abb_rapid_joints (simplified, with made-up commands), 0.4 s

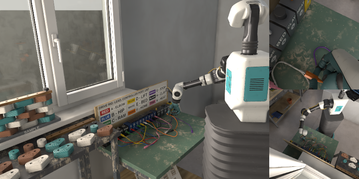R joints -13 65 77 -123 60 -54, 349 -546 54, 52 26 -81, -48 -70 -53, 0, tips 19 38 105, 18 58 107, 7 45 63, -10 43 56, -22 42 51. Torso joints 346. Base. Camera 362 1042 783, 15 -94 -30, -99 -14 -4
MoveAbsJ [-13.2,65.3,77.0,-122.9,60.5,-53.6], v10, fine, tool0;
g_MoveTo 0.0;
Set_thumb [18.5,37.7,105.3];
Set_index [18.4,58.2,107.3];
Set_middle [6.7,45.1,62.9];
Set_ring [-10.0,43.2,55.8];
Set_little [-22.0,42.0,50.5];
Set_torso [346.3];
Set_base [0.0,0.0,0.0];

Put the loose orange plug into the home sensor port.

MoveAbsJ [-2.0,59.6,67.6,-125.8,67.0,-64.8], v150, fine, tool0;
Set_thumb [20.7,58.8,90.8];
Set_index [23.4,36.4,92.2];
Set_middle [6.7,44.4,62.7];
Set_ring [-10.1,43.4,55.6];
Set_little [-21.6,42.0,50.4];
Set_base [-0.1,0.0,0.0];
